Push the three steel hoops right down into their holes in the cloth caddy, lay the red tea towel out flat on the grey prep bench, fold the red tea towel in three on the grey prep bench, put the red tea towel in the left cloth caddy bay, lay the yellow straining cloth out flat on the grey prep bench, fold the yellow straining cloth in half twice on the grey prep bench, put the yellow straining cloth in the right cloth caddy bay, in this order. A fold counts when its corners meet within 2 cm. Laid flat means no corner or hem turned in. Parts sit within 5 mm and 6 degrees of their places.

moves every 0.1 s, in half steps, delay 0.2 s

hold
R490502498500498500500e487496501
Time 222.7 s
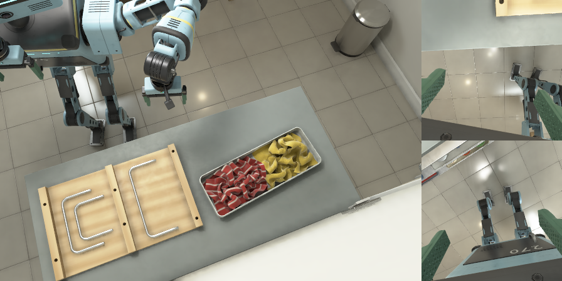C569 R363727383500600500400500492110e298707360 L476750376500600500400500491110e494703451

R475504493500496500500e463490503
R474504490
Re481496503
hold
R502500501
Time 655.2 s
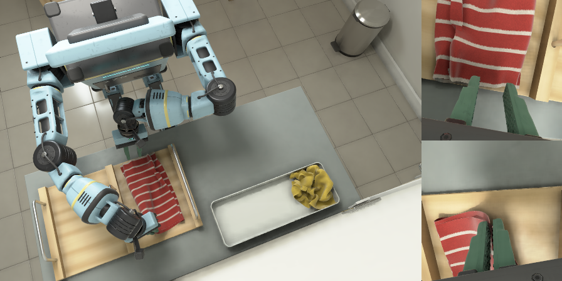C569 R467790273529596499415525453006e392745323 L445785338499592461408484465030e521728372

hold
hold
hold
hold
R504494501501500496500
R507488503504502491500
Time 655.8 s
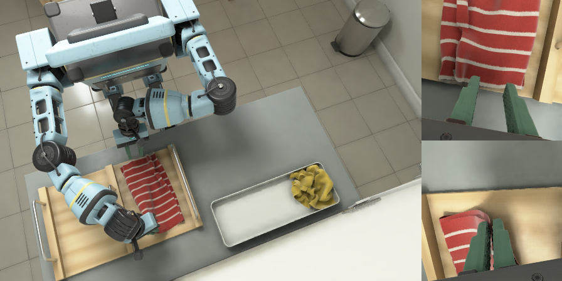C569 R468789273532595501417529453006e392745323 L446785338501592461408486464030e521728372

R513482505508502486500
R517478506509500482500
R521476508509500482500
R521476508509502482500
R521476508510502480500
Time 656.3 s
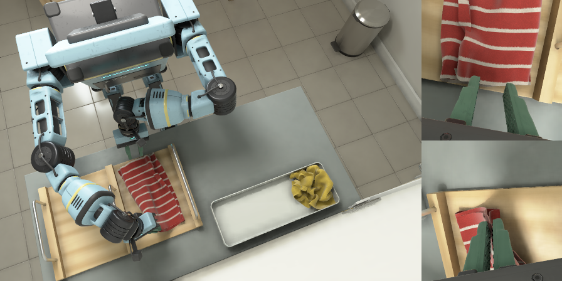C569 R471786274541591505420539455006e391745322 L446785338501592461408486464030e521728372

R517476506510502480500
R513480505508500484500
R509484504506500489500
R506492502
hold
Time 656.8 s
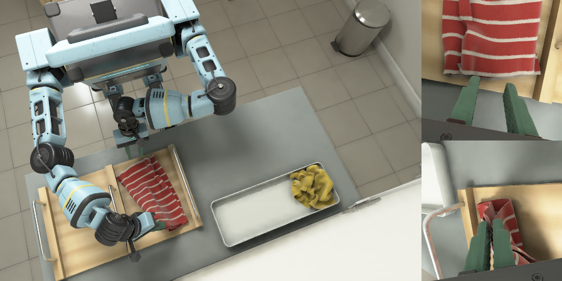C569 R476779276557581512428557460006e390746322 L446785338501592461408486464030e521728372

hold
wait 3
R494506498499500504500
R489514496495500509500
R485518494492500514500
R483518494491500518500
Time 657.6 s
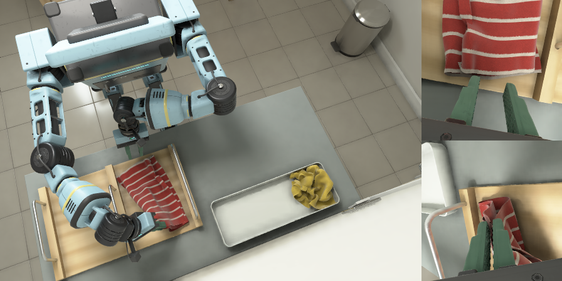C569 R475779276556582512427556460006e390746322 L446785338501592461408486464030e521728372

R483520494490500520500
R481524493490500520500
R481526493488498519500
R481526495488498519500
R482528496488500519500
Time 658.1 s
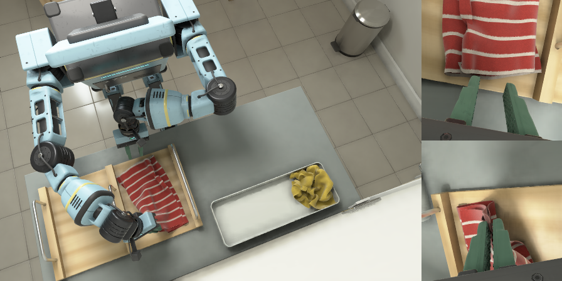C569 R471785274541591504419539456006e391745322 L446785338501592461408486464030e521728372

R482528496488500519500
R484528496488500521500
R485528494490500522500
R487528495492500521500
R487526495492500521500
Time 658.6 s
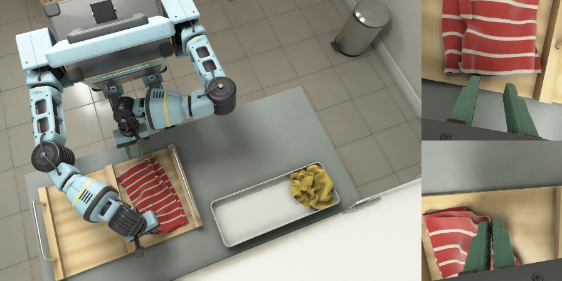C569 R466793272524597494414518452006e391745322 L446785338501592461408486464030e521728372

R491522496494500515500
R493518497496500509500
R496512499
hold
R500502500
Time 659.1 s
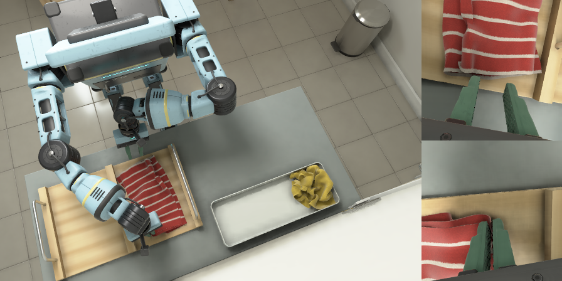C569 R463799271510599489413504452005e396745324 L446785338501592461408486464030e521728372

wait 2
R500504500
R499506497500500500514
R497504497499500502504
R495502496499500502505
R494500493499500502500
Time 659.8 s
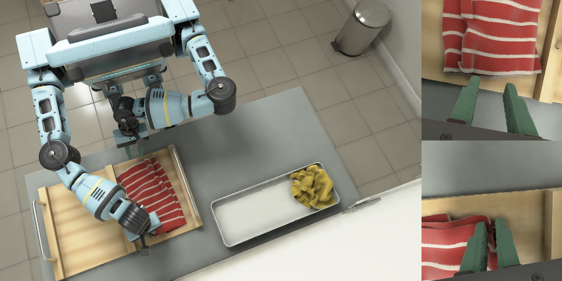C569 R463799271510599489412504452018e396746324 L446785339501592461408486464030e521728372

R492502493499500504513
R493500495
R493500497497500503508
R491500496
R491500495499500504508
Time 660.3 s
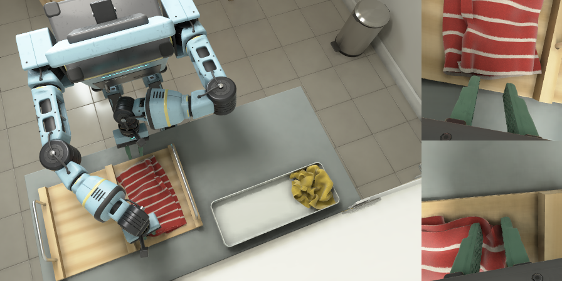C569 R461799270508599488412501452030e396745324 L446785339501592461408486464030e521728372

R491500495
R493500497
hold
R498500499
R500498500
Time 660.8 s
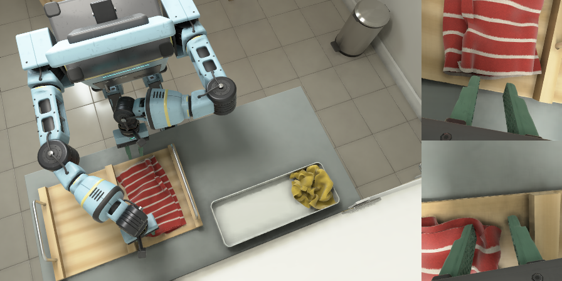C569 R459799269506599487412499452040e395745323 L446785339501592461408486464030e521728372

R502494501
R502486501
R502476501
R500468500
R504460501
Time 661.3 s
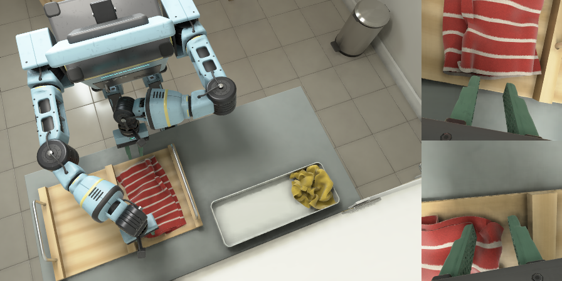C569 R459798269506599487412499452040e395744323 L446785338501592461408486464030e521728372

R525450512503500493500
R547442522506500483500
R552448522508500479500
R544462514508500479500
R525482507505500487500
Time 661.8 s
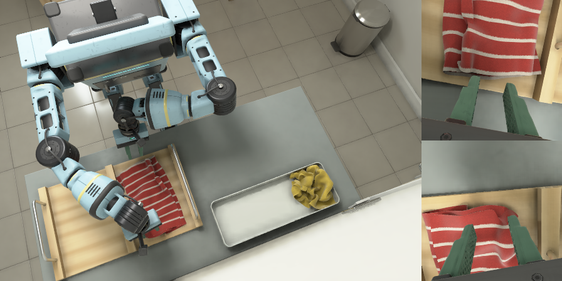C569 R466784272514599490413507452040e397739324 L446785338501592461408486464030e521728372

R508494501 L500500500
hold
hold
R498500499503506499500
R494500498505516498500
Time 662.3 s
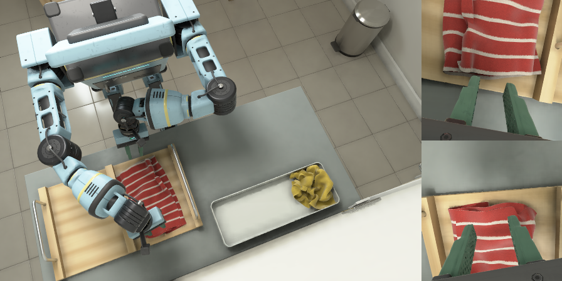C569 R470781273521597493414515452040e399737324 L446785339501592461408486464030e521728372

R495498496507526498500
R497498497508532497504
R499496497508534495500
R495498496510534495500
R496498499510534497500
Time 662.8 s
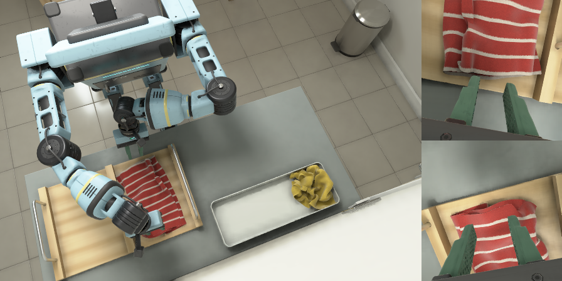C569 R470780273522597494407519469040e398737324 L446785339501592461408486464030e521728372

R496498500510534497500
R496498500510534497500
R496498499510534497500
R496496499508534495503
R494496498508534495500
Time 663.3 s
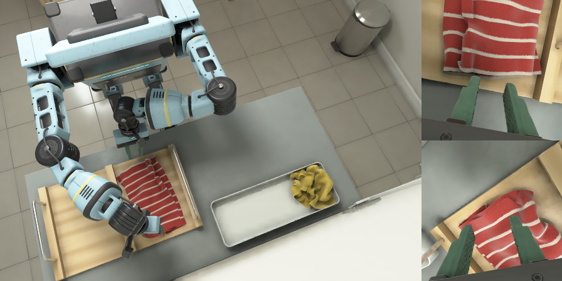C569 R469780272523597495403523502044e397737324 L446785339501592461408486464030e521728372

R494498498510534497496
R496498499510534497497
R498498499510534497500
R496498499510534495500
R496496499508534495500
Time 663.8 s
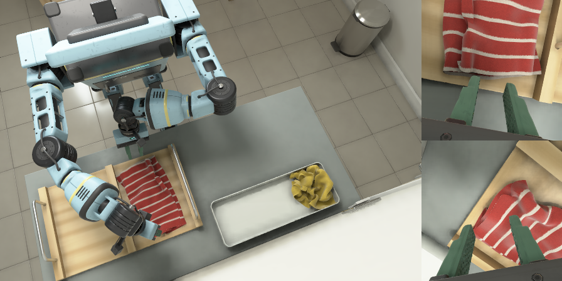C569 R467779272526597496411525539044e395738323 L446785339501592461408486464030e521728372

R494496498508534497500
R496498499512534496504
R496500499513534494500
R497502497513532494500
R495502496515532495500
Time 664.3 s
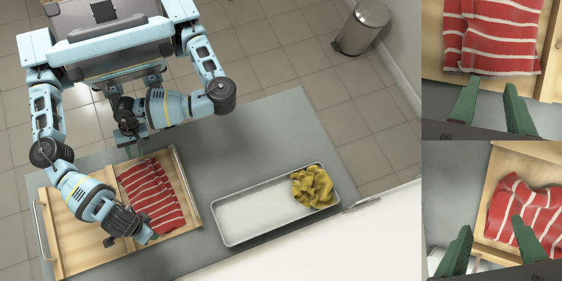C569 R466778271528596497430523567048e393738323 L446785339501592461408486464030e521728372

R495500496515532495500
R495500496515532495500
R496500494515532495503
R494500493515532495500
R493500495515530495497
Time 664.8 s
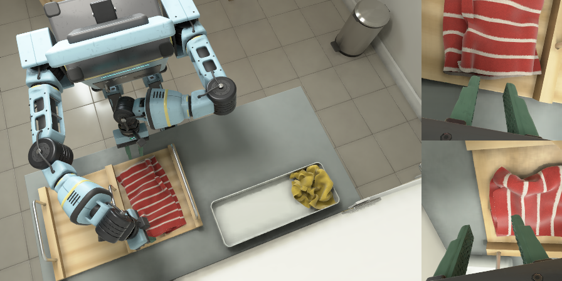C569 R465778270532595500455515588049e392739322 L446785339501592461408486464030e521728372

R495502496515532495500
R495500496514532492500
R493498495514532492500
R493500495515532495500
R494502498515532495500
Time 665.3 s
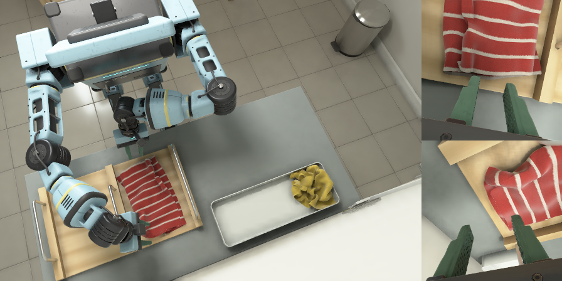C569 R464778269538592502485504599048e389740322 L446785339501592461408486464030e521728372

R495502496515532495504
R494500493515532495500
R494500493515530493500
R494502493515530493500
R492506493519530494500
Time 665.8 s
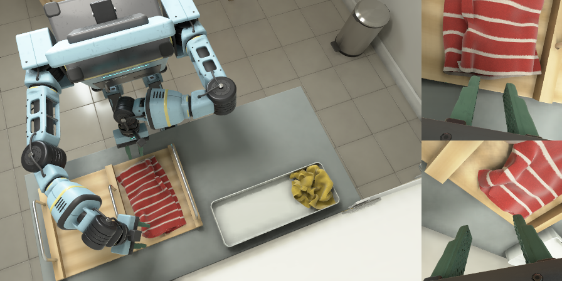C569 R462778268544590503515489598052e386742321 L446785339501592461408486464030e521728372

R492508493522528493500
R492508493522526493503
R492508493522526493500
R490508492524526492497
R490508492524526492500
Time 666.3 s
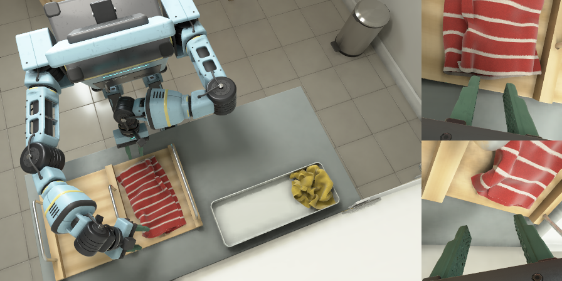C569 R460780266551586507539470587055e384744321 L446785339501592461408486464030e521728372

R492508493522526493500
R492508493522526493500
R491506490522526491500
R491506490522526491500
R491506490524526494500
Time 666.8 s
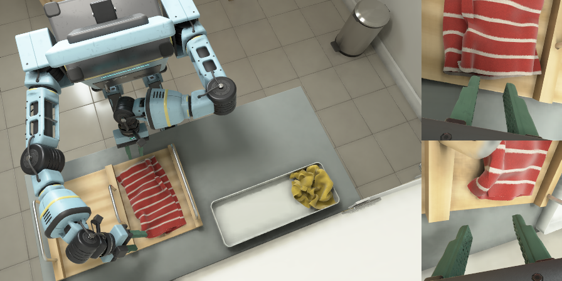C569 R457782264559580512556449566051e382747321 L446785339501592461408486464030e521728372

R493506491524526494500
R493504491522526493500
R491504490522526493504
R490504492519522494500
R493504495512514496500
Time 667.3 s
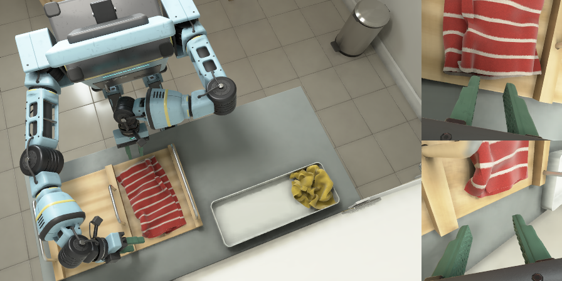C569 R455783261567573513565434538051e380750321 L446785339501592461408486464030e521728372

R497502497505508498497
hold
hold
hold
hold
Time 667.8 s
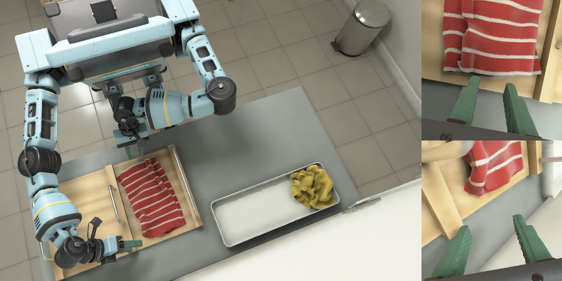C569 R454784260570570512566430526052e378751321 L446785339501592461408486464030e521728372

hold
L494504498503502497504
L489506496508502497500
L484510492514500497500
L480514490519500496503
L478518492519500494500
L476518491520500493503
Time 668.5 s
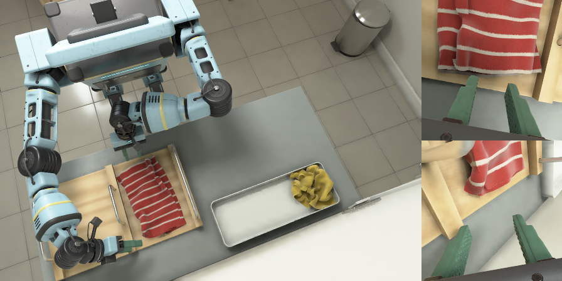C569 R454784260570570512566430526052e378751321 L443787337503595468407491464037e518729370

L476516491519502494500
L476514489517502494500
L482512491515500495500
L486508492511500498500
L493504495
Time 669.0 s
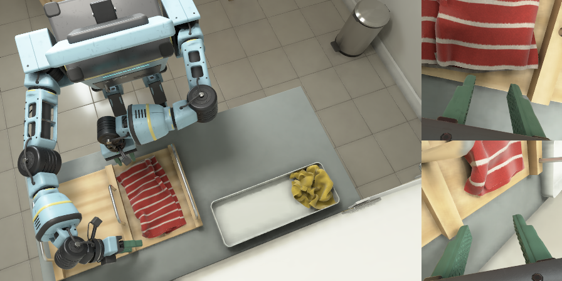C569 R454784260570570512566430526052e378751321 L438791335508598484407502464040e507732367

L498502499500500500505
L500500500
L500500500500500500497
hold
hold
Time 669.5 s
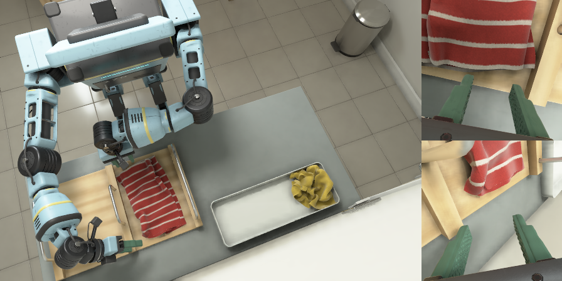C569 R454784260570570512566430526052e378751321 L436792334509599489407505464045e503733366

L509502488496498500511e506490502
L517506479491498501521
L519508477489498500500
L517508477489498502516
L519506477489496502500
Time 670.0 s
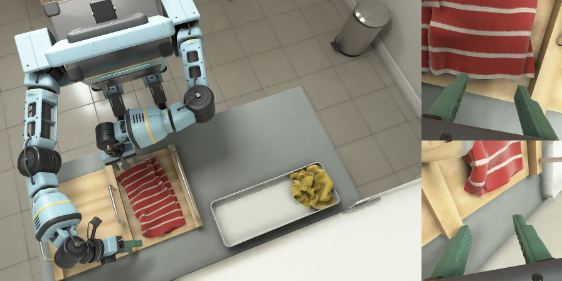C569 R454784260570570512566430526052e378751321 L438792332509599486407503463058e504732366

L519506479491496501500
L511514487
L506520496497500501500
L500520500
L500516500
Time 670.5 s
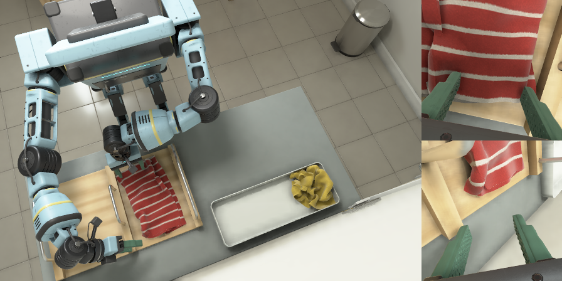C569 R454784260570570512566430526052e378751321 L442795326509597478408499461074e508733367

L500514500
L500510500
L500506500
hold
L503504503
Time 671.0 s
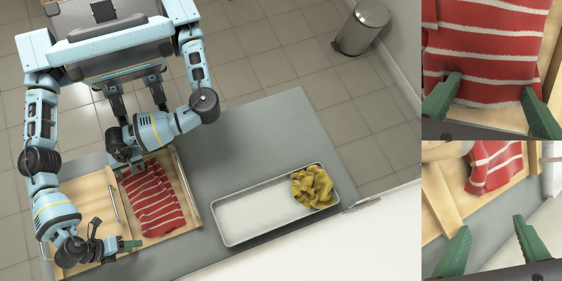C569 R454784260570570512566430526052e378751321 L442799326508597477408499461074e509736367

L505504504
L509504505
L512504507
L516504508
L518504509
L518502509
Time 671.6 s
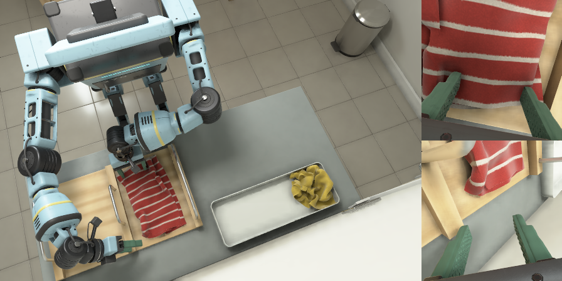C569 R454784260570570512566430526052e378751321 L443799327508597477408499461074e510736367

L518502509
L519504507
L518504509
L517504511e516494504
L518504509
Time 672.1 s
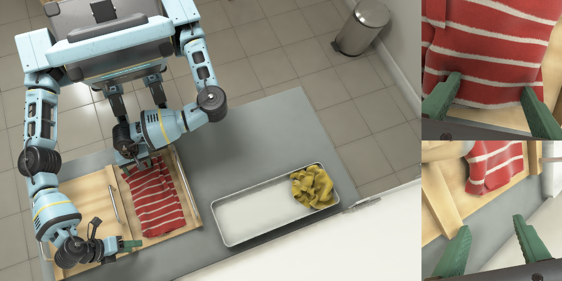C569 R454784260570570512566430526052e378751321 L448799329508597477408499461074e515736369

L516504508
L514504508
L512504507
L507502503
L502500501
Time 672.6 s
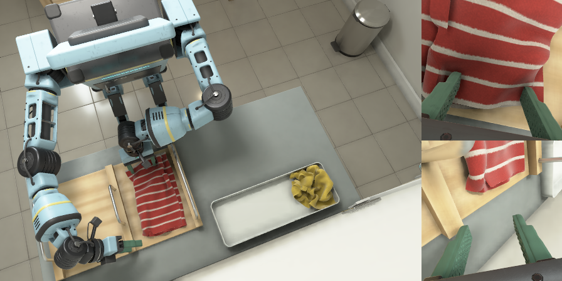C569 R454784260570570511566430526052e377752320 L452799331508597477408499461074e519735370

L500496500
L500488500
L502480501
L502472501
L503470499
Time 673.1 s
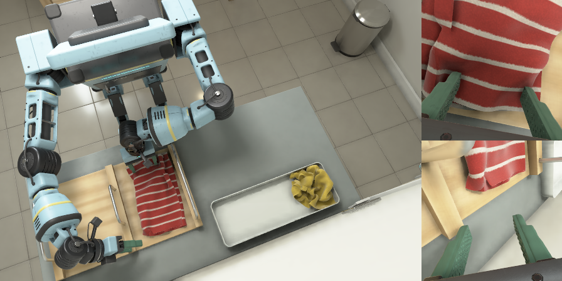C569 R454784260570570512566430526052e377752320 L453799332508597477408499461074e520734370

L503482499
hold
L500500500
hold
hold
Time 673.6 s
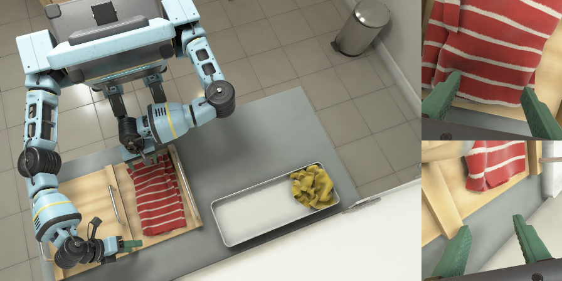C569 R454784260570570512566430526052e377752320 L453793332508597477408499461074e521732371

hold
R505498504499498504500 L503500503499500497496
R512496507497498507500 L506498507497498497500
R517496511495498513500 L511496511494498498494
R518498513493496519500 L515494512493498497500
R522494515492496521500 L514492514493498495494
R523492513492496521503 L514492514493496495500
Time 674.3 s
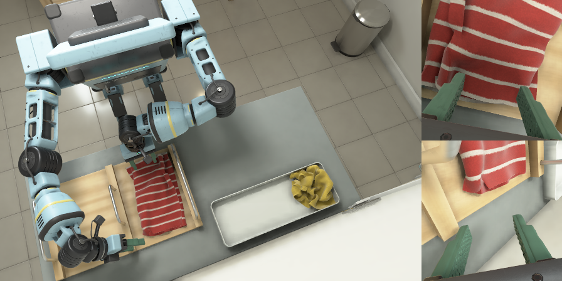C569 R456783261567573511569433527052e379751320 L454792333510597476408499460065e522731371

R523494513492496521500 L512494513491496496494
R524496516492496521500 L512494513493496497500e506484507
R524500516492498521500 L513494511493498495494
R524502516490500520497 L513496511493498495500
R526512516488502519500 L509502510493496495495
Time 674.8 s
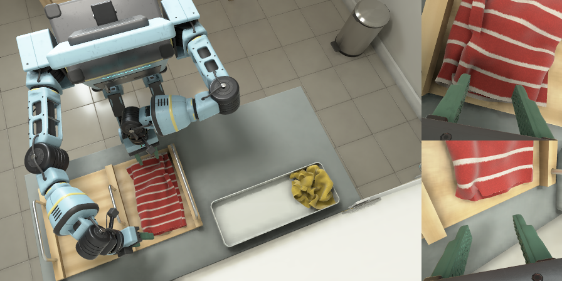C569 R462782265550586507580451535052e387744321 L458790337514594468409499457052e524728373

R531506514487502518500 L506498507493494497494
R532510516487504517500 L506500507493496497500
R533512519487504517500 L508502507493496497500
R530514518487504518500 L508502507493494497500
R530512516487504518503 L508502507493494495496
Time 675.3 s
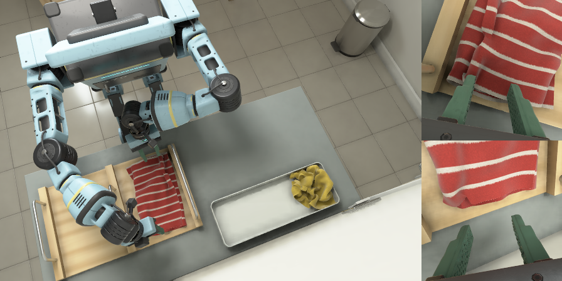C569 R470784269534594497587470538049e395741323 L461790339519591462411500455040e525726374

R529510515487504517500 L506502507493496495500
R527508514487504517494 L503502508493496497500
R524508511491504514500 L504500506494496498500
R522508510494504511500 L505500504496498499500
R512504507496502505500
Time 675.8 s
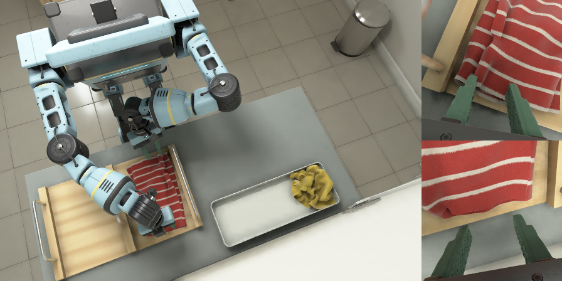C569 R477787273519597485592487537052e405739327 L463790341523588458413499451036e524725374

hold
hold
hold
hold
hold
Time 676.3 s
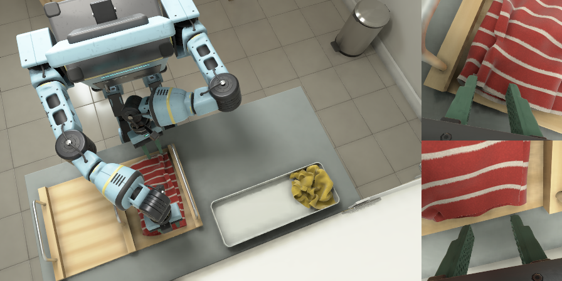C569 R481788275513597481593495536046e410739329 L463790342524586456414499450036e524725374

R502512505501500503496 L508506497496500494495
R506524513500500504500 L514510490493500489500
R507528515500500504496 L517510489493498489497
R507526515 L517510489493498491500
R503528510501500503500 L508514495494500493500
R499528502 L502518501
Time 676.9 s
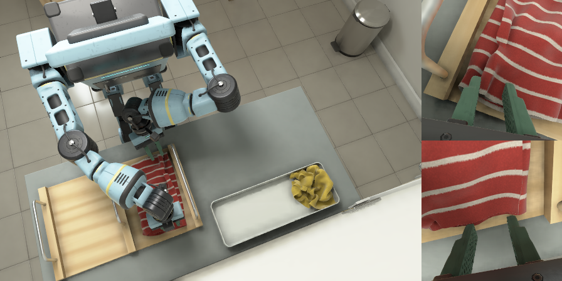C569 R482791277511598481593496536038e411741330 L465792340529584453414501450028e523725373

R500524500 L499518502e497504497
R500518500 L499514502
R498512499 L499510502
R499504497 L500504500
hold
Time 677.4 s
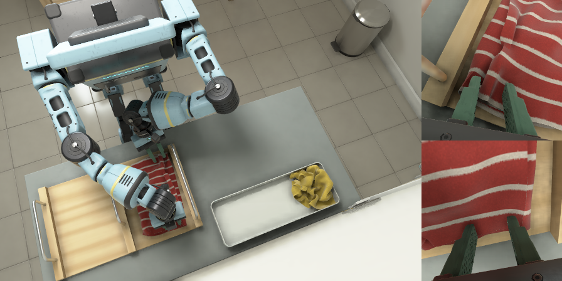C569 R482799279510598482593498536038e412745330 L467796340532581451414503449028e522727372

hold
R500504500500500500495 L500502500500500500496
hold
R499504497
hold
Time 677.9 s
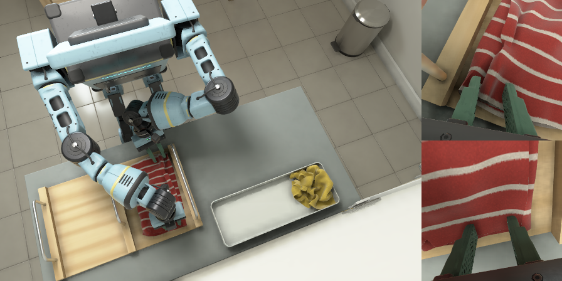C569 R482799278510598481593498536038e412745330 L467797340532581451414503449025e522727372

hold
R501502498500500500495 L501500498500500500496
R500502500
hold
hold
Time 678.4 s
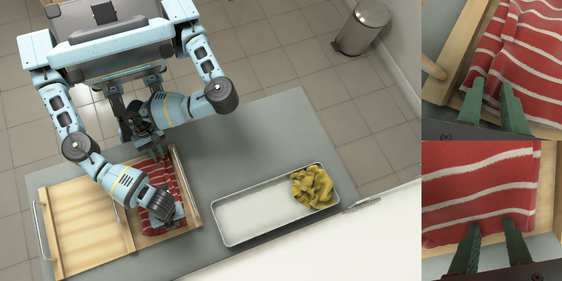C569 R482799278509598481593498536028e412745330 L467797340532581451414503449020e522728372

R500504500
R500504500501500498495 L500500500500500500496
hold
hold
hold
hold
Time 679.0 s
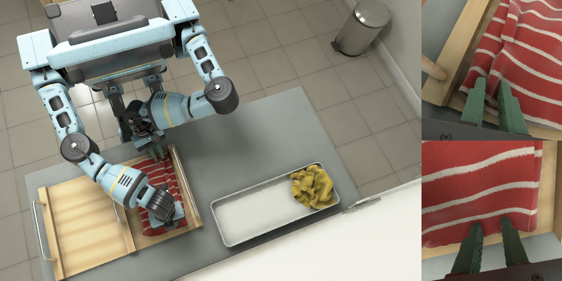C569 R482799278510598481593497536023e411745329 L467797340532581451414503449016e522728372

hold
R502502501500500500495 L500500500500500500497
hold
R502502501500500500495
hold
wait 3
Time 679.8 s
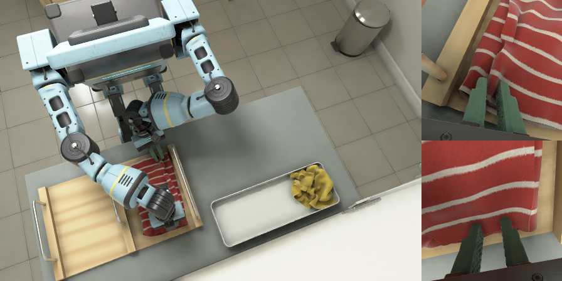C569 R482799278510598481593498536023e411745330 L467797340532581451414503449013e522728372

hold
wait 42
R500502500500500500494 L500500500500500500496
hold
hold
hold
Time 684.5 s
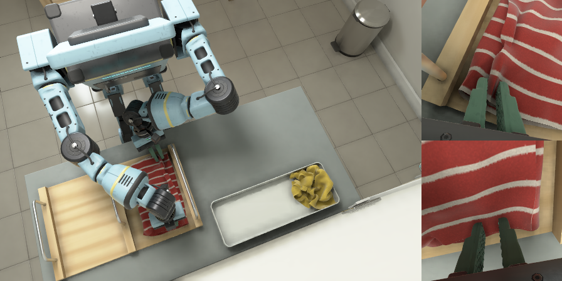C569 R482799278509598481593498536015e411745330 L467797340532581451414503449008e522728372

R501502498501500498497 L500502500500500500497
R501502498501500498497
R500502500500500500497 L501502498500500500504
L501500498
hold
